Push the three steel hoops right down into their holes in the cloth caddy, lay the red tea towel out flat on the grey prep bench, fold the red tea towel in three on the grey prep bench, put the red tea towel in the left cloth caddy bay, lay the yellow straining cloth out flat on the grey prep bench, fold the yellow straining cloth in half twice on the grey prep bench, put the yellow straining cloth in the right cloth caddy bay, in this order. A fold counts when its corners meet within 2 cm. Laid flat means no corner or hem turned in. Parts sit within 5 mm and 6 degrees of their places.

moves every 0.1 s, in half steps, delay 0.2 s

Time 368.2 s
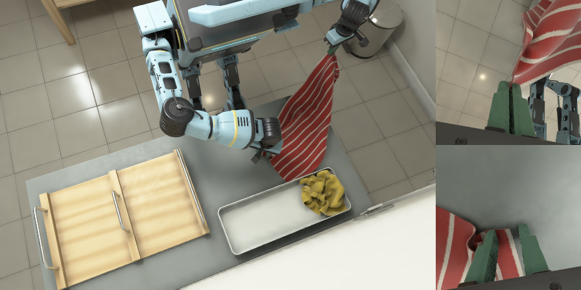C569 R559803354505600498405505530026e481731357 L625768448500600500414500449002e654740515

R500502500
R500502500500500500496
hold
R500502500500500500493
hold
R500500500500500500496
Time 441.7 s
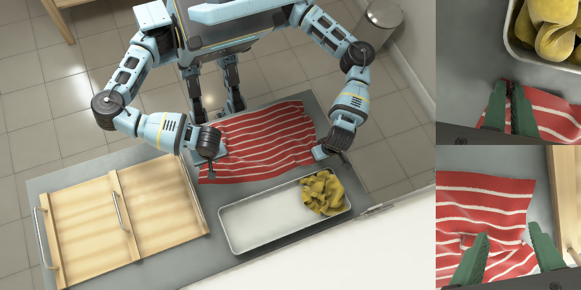C569 R506784337500600500407500464048e432726359 L613803349500600500407500464007e636742423

L500502500500500500495
L500502500502500501495
hold
hold
hold
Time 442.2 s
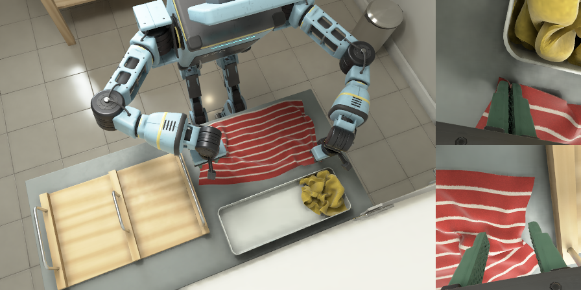C569 R506784337500600500407500464048e432726359 L613803349500600500407500464003e636742423

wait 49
L502496501
L506488502
L513480501
L519478501
L525482501
L529486503
L529488503
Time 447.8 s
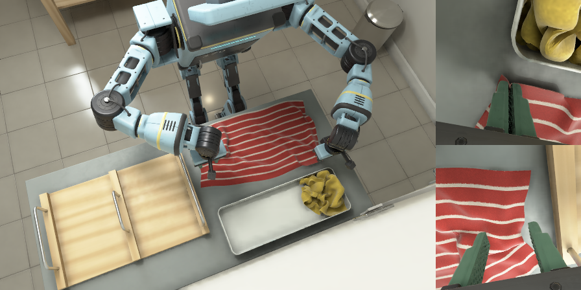C569 R506784337500600500407500464048e432726359 L616799349500600500407500464003e636740423

L527492502
L519496501
L511500500
hold
hold
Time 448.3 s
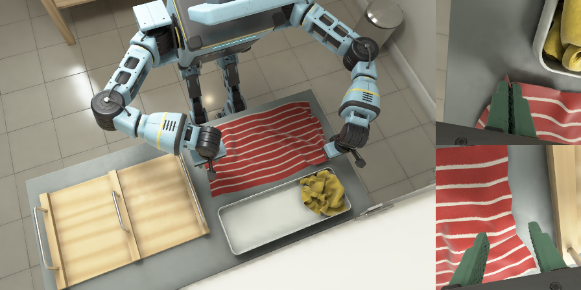C569 R506784337500600500407500464048e432726359 L623797350499600500407500464003e638740425

hold
hold
R504504491
R510508478500502500503
R517512466500504500500
R522514459500504500495
